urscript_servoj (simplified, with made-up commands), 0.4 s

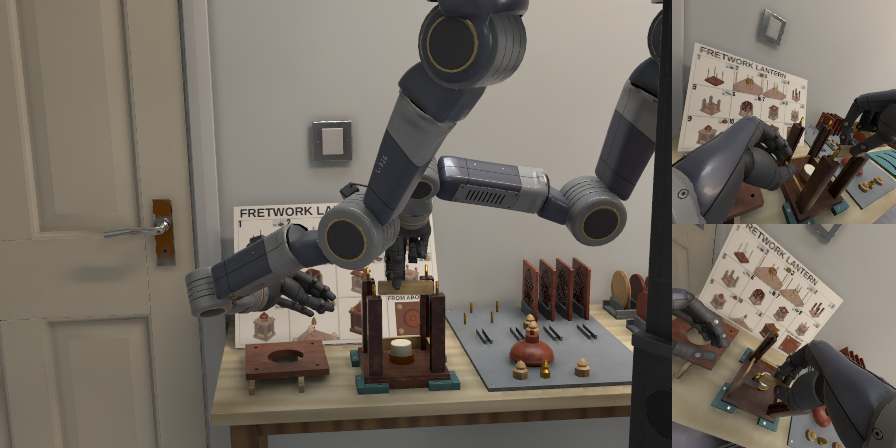R joints -29 29 -38 78 -22 -102 92, 426 71 185, 4 3 -100, 84 -54 2, 1, tips 15 38 124, 24 54 126, 6 54 125, -10 43 56, -22 42 51. L joints 21 39 11 23 62 -94 -60, 502 167 146, -36 -80 -49, -83 51 -22, 11, tips 15 -34 124, 21 -60 126, 4 -60 125, -12 -60 122, -28 -62 109. Torso joints 770. Base. Camera -661 887 581, 82 -53 -21, -54 -84 -3
right: servoj([-0.5117, 0.5084, -0.6548, 1.3590, -0.3785, -1.7876, 1.6066])
right: rq_move(253)
right: set_thumb([0.015, 0.038, 0.124])
right: set_index([0.024, 0.054, 0.126])
right: set_middle([0.006, 0.054, 0.125])
right: set_ring([-0.010, 0.043, 0.056])
right: set_little([-0.022, 0.042, 0.051])
left: servoj([0.3735, 0.6753, 0.1956, 0.4064, 1.0888, -1.6469, -1.0486])
left: rq_move(226)
left: set_thumb([0.015, -0.034, 0.124])
left: set_index([0.021, -0.060, 0.126])
left: set_middle([0.004, -0.060, 0.125])
left: set_ring([-0.012, -0.060, 0.122])
left: set_little([-0.028, -0.062, 0.109])
set_torso([0.770])
set_base([0.000, 0.000, 0.0000])

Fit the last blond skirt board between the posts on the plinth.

right: servoj([-0.5031, 0.5056, -0.6669, 1.3619, -0.3771, -1.7729, 1.5588])
right: set_thumb([0.017, 0.054, 0.118])
right: set_index([0.022, 0.045, 0.123])
right: set_middle([0.005, 0.047, 0.121])
right: set_ring([-0.011, 0.043, 0.056])
left: rq_move(227)
left: set_middle([0.004, -0.059, 0.126])
set_base([0.000, 0.000, 0.0001])
